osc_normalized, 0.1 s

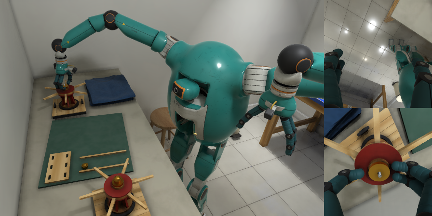R 375 -666 146, 6 -2 -100, 84 54 4, 47, tips 0 -32 130, 12 30 131, -12 33 131. L 271 368 367, 0 0 -100, 0 -100 0, 126, tips 0 75 145, 12 -74 147, -12 -74 147. Base. Camera 848 466 792, -62 -54 -57, -67 74 4

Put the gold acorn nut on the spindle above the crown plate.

[0.000, 0.000, 0.044, 0.000, 0.000, 0.000, 0.25, 0.000, 0.000, 0.000, 0.000, 0.000, 0.000, 0.000, 0.000, 0.000, 0.000, 0.000, 0.000, 0.000, 0.000, 0.000, -1.00, 0.000, 0.000, 0.000, 0.000, 0.000, 0.000, 0.000, 0.000, 0.000, 0.000, 0.000, 0.000]
